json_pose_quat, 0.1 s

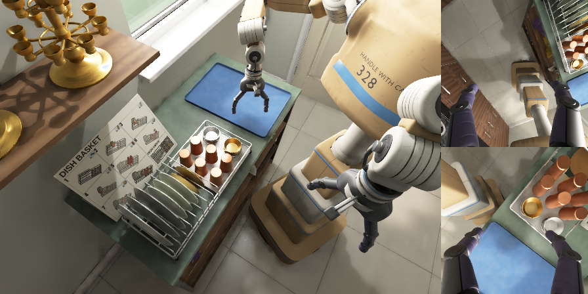R 278 -324 1067, 12 21 -97, 89 -45 1, 113, tips 0 -65 147, 0 64 147. L 440 172 1339, 0 0 -100, 0 -100 0, 126, tips 0 75 146, 0 -74 147. Base. Camera 728 179 1848, -28 -45 -85, -86 52 1
{"right": {"position": [0.278, -0.324, 1.067], "rotation": [0.060, -0.844, -0.522, -0.106], "gripper": 0.113, "thumb": [0.000, -0.065, 0.147], "index": [0.000, 0.064, 0.147]}, "left": {"position": [0.440, 0.172, 1.339], "rotation": [0.001, -1.000, 0.000, 0.002], "gripper": 0.126, "thumb": [0.000, 0.075, 0.146], "index": [0.000, -0.074, 0.147]}, "base": [0.000, 0.000, 0.000]}

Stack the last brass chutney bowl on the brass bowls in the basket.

{"right": {"position": [0.248, -0.331, 1.080], "rotation": [0.065, -0.844, -0.523, -0.103], "gripper": 0.123, "thumb": [0.000, -0.071, 0.146], "index": [0.000, 0.071, 0.147]}, "left": {"rotation": [0.001, -1.000, 0.000, 0.001]}}
